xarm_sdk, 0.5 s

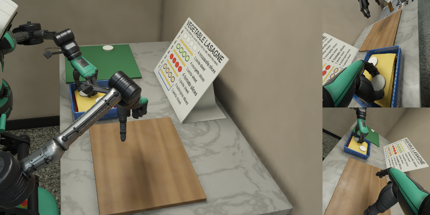R 494 -290 161, 0 -1 -100, 42 91 -1, 96, tips 15 -12 123, 24 104 125, 6 106 125, -10 40 66, -21 39 60. L 411 89 53, 1 0 -100, -64 76 -1, 43, tips 15 -16 124, 24 -74 125, 6 -75 125, -10 -41 61, -21 -40 55. Base. Camera 317 -1045 771, 28 77 -57, 95 -30 6
right.set_servo_cartesian([494.0, -289.7, 160.9, -179.7, 0.1, 155.2])
right.set_gripper_position(850)
right.move_thumb(14.8, -12.0, 122.7)
right.move_index(23.7, 104.3, 124.8)
right.move_middle(6.3, 106.5, 125.4)
right.move_ring(-9.9, 40.3, 65.9)
right.move_little(-20.9, 38.9, 59.8)
left.set_servo_cartesian([411.2, 89.0, 53.4, -179.5, 0.1, -139.9])
left.set_gripper_position(383)
left.move_thumb(15.3, -16.2, 124.3)
left.move_index(24.2, -73.6, 125.0)
left.move_middle(6.1, -75.2, 124.9)
left.move_ring(-9.9, -41.1, 60.5)
left.move_little(-21.3, -40.1, 55.3)
base.move(0.0, 0.0, 0.0)

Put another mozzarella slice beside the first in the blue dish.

right.set_servo_cartesian([494.0, -289.6, 161.0, -179.7, 0.1, 155.2])
right.move_thumb(14.8, -12.1, 122.6)
right.move_index(23.7, 105.7, 124.6)
right.move_middle(6.3, 106.6, 125.4)
right.move_ring(-9.9, 40.3, 66.0)
right.move_little(-20.6, 39.0, 60.0)
left.set_servo_cartesian([410.6, 88.5, 54.0, -179.6, 0.0, -139.9])
left.set_gripper_position(541)
left.move_thumb(15.3, -7.9, 124.3)
left.move_index(23.7, -84.2, 125.2)
left.move_middle(6.1, -84.7, 125.5)
left.move_ring(-9.9, -40.1, 65.7)
left.move_little(-20.4, -38.1, 58.4)
base.move(0.1, 0.0, 0.0)
